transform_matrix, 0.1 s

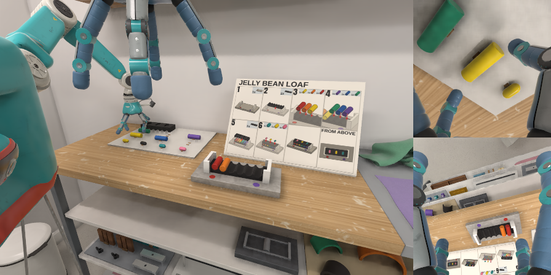R 354 -3 327, 0 0 -100, 0 100 0, 126, tips 0 -73 123, 72 0 123, 0 72 123, -72 0 123. L 188 668 46, 0 0 -100, 88 -48 0, 73, tips 0 43 123, 103 0 101, 0 -43 123, -104 0 100. Base. Camera 381 -248 348, 13 92 -37, 99 -14 -1
right matrix: -1.000 0.000 -0.002 0.354 0.000 1.000 0.001 -0.003 0.002 0.001 -1.000 0.327; gripper: 0.126; thumb: 0.000 -0.073 0.123; index: 0.072 0.000 0.123; middle: 0.000 0.072 0.123; ring: -0.072 0.000 0.123
left matrix: 0.477 0.879 0.000 0.188 0.879 -0.477 -0.001 0.668 -0.001 0.001 -1.000 0.046; gripper: 0.073; thumb: 0.000 0.043 0.123; index: 0.103 0.000 0.101; middle: 0.000 -0.043 0.123; ring: -0.104 0.000 0.100
base: 0.000 0.000 0.000

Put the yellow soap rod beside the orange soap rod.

right matrix: -1.000 0.000 -0.001 0.354 0.000 1.000 0.001 -0.003 0.001 0.001 -1.000 0.327
left matrix: 0.477 0.879 0.000 0.188 0.879 -0.477 -0.001 0.669 -0.001 0.001 -1.000 0.037; index: 0.104 0.000 0.101; ring: -0.106 0.000 0.098
